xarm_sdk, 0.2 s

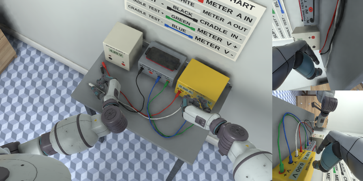R 690 -191 154, 81 31 -50, -33 94 5, 16, tips 21 33 153, 23 83 155, 8 55 93. L 595 214 45, 8 86 -50, -100 4 -9, 5, tips 22 -40 153, 24 -76 155, 9 -54 92. Base. Camera 156 -221 1290, 36 20 -91, 49 -87 0
right.set_servo_cartesian([690.0, -191.1, 154.0, 173.9, 59.8, -166.0])
right.set_gripper_position(113)
right.move_thumb(21.3, 32.6, 153.0)
right.move_index(23.0, 83.0, 155.0)
right.move_middle(8.4, 54.8, 93.3)
left.set_servo_cartesian([594.9, 214.2, 44.6, -169.7, 59.6, -83.3])
left.set_gripper_position(37)
left.move_thumb(21.7, -39.7, 153.2)
left.move_index(23.5, -76.4, 154.9)
left.move_middle(8.5, -54.0, 92.4)
base.move(0.0, 0.0, 0.0)

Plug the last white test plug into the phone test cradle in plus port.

right.set_servo_cartesian([690.0, -191.0, 153.9, 173.9, 59.8, -166.0])
right.set_gripper_position(116)
right.move_thumb(21.5, 32.9, 153.0)
right.move_index(22.1, 83.4, 155.0)
right.move_middle(8.6, 54.2, 92.6)
left.set_servo_cartesian([595.5, 217.8, 41.6, -169.8, 59.6, -83.3])
left.move_thumb(21.6, -39.8, 153.2)
left.move_index(23.8, -76.1, 154.8)
left.move_middle(8.5, -54.2, 92.3)
base.move(0.1, 0.0, 0.0)
